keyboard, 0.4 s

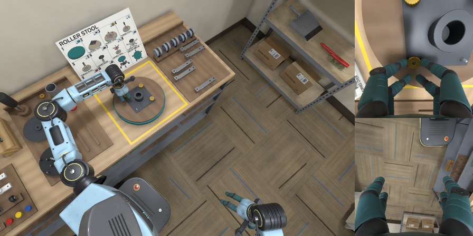R 309 813 -63, 0 100 0, -75 0 66, 112, tips 19 -66 131, 19 66 131, -19 66 131, -19 -66 131. L -214 1013 501, 0 100 0, 61 0 -79, 23, tips 19 20 130, 19 -20 131, -19 -12 129, -19 12 129. Base. Camera 1861, 8 93 35, 100 -9 0

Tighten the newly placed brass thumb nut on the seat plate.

L> q1 x16 thumb 0 -2 0 index 0 3 -1 middle 0 6 -2 ring 0 -6 -2
